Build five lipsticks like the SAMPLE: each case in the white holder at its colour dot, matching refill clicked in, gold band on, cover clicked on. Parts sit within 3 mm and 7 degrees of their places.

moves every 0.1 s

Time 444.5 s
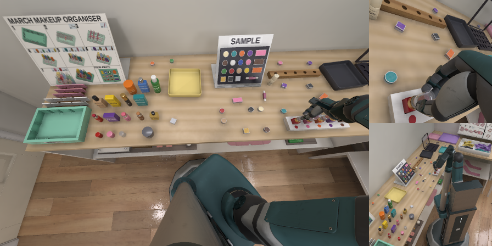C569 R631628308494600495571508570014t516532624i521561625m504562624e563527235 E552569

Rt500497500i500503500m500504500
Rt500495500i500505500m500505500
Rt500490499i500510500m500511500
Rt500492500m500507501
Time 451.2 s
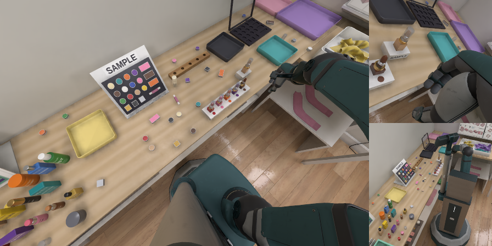C569 R592614337500600501538499592036t515521624i521572625m504572625e551526232 E552569

B570500501
B572500501
B572500501
B572500501
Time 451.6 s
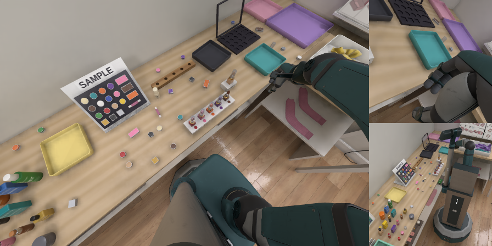C569 R592614337500600501538500592036t515521624i521572625m504572625e551526232 E552569

B571500501
B568500501
B563500501
B559500501
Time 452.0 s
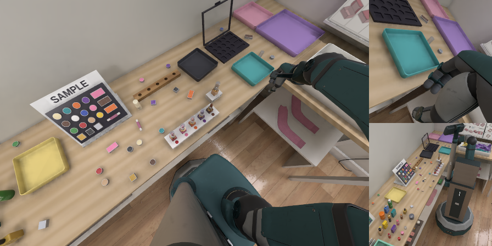C569 R592614337500600501538500592036t515521624i521572625m504572625e552526232 E552569

B553500500
B546500500
B537500500
B529500501
